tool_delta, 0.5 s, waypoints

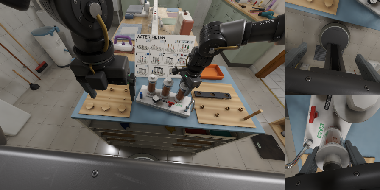R 232 448 369, -1 100 0, -21 0 98, 56. L -88 246 182, 0 100 0, 100 0 -8, 110. Camera 1466, 0 80 60, 100 0 0

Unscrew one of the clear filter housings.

R500500500500500464492 L500500500
